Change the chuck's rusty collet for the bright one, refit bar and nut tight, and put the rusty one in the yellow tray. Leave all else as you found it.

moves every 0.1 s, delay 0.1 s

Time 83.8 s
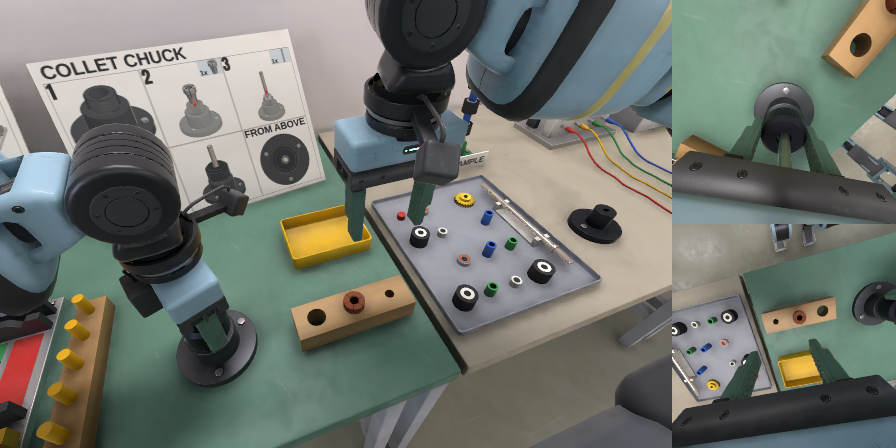C544 R516566318500600500405500468066e591528315 L461591302500600500562500422054e395540263

hold
L500500499500500500515
L500500499500497500511
L500500499500477500500
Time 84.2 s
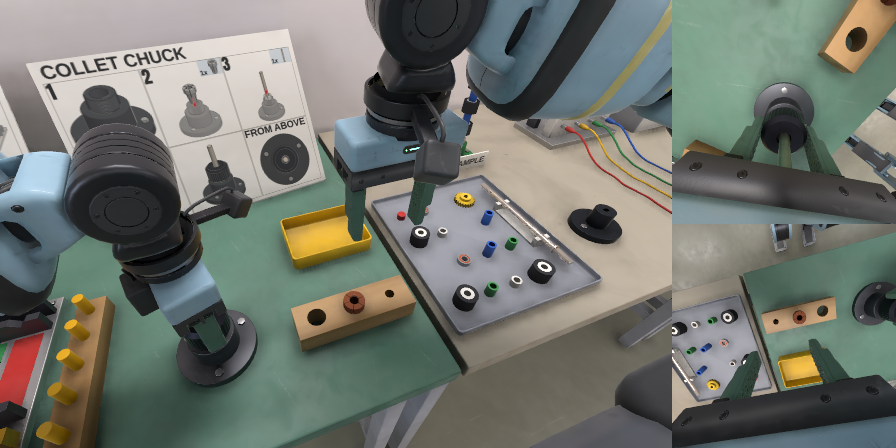C544 R516566318500600500405500468066e591528315 L461591302500600500560500420056e395540263

L500500500500455500500
L500500500500445500500e499496499
L500499500500443500500
L500499500500443500500
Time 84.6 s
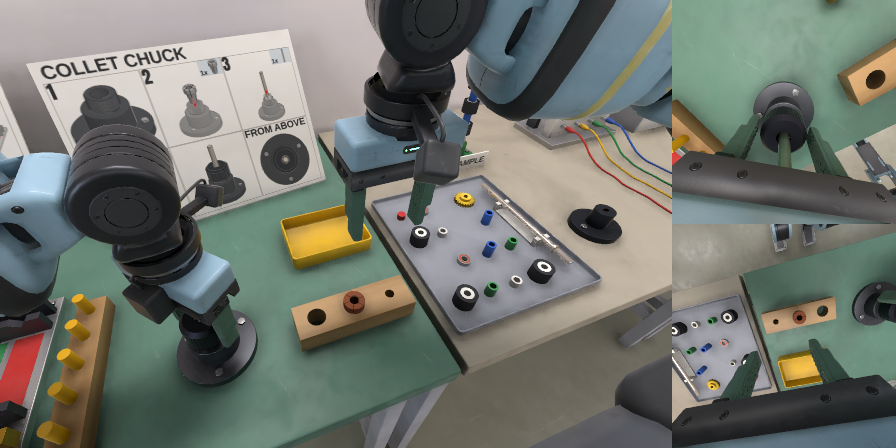C544 R516566318500600500405500468066e591528315 L461592301500600500593500463065e394540263

L500500500500443500500e500499500
L500500500500443500500
L500500500500443500500e500497500
L500500500500443500500
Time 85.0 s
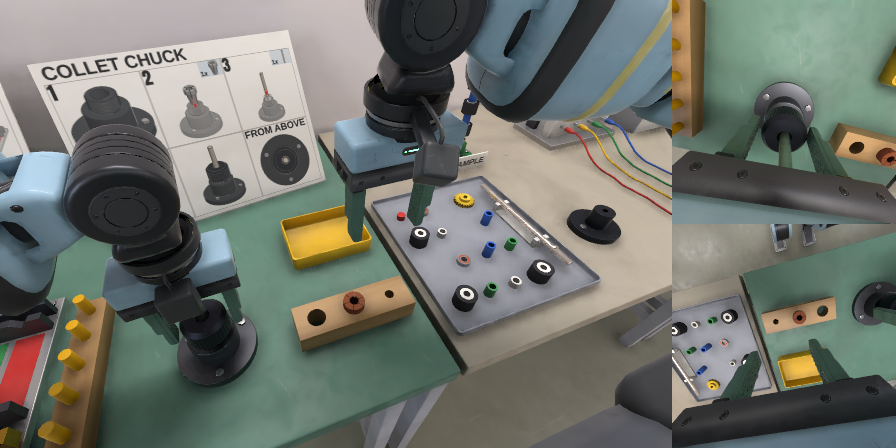C544 R516566318500600500405500468066e591528315 L461592302500600500589500546065e394539263

L500499500500443500500
L500499500500442500500e499496499
L500501500500443500500
L500500500500443500500
